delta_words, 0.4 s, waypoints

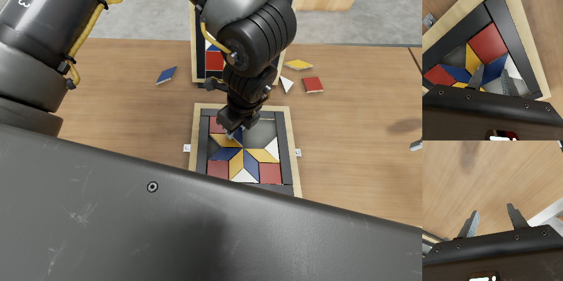R 517 417 151, -1 100 0, 80 0 -60, 62. L 68 471 243, 0 100 0, 74 0 67, 38. Base. Head 14 66. Camera 506, 0 91 41, 100 0 0

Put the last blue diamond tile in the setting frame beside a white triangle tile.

R right 0 L up 1 tipaway 0 open 15 B500500500
